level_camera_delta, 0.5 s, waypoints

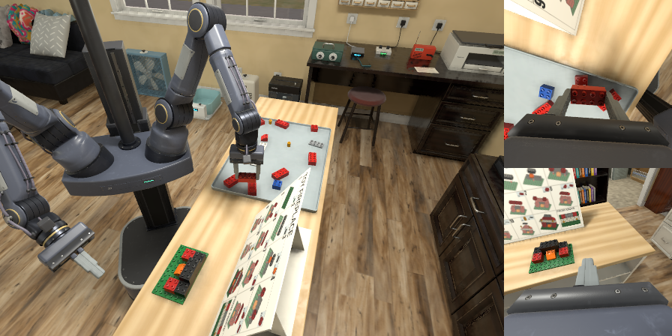R -371 637 340, 74 53 -41, -49 0 -87, 0. L -16 674 725, 0 100 0, -100 0 7, 63. Base. Camera 765, 0 66 75, 100 0 0

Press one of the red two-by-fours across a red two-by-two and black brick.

R500500500500500500501 L403496331499518500490 B500500500
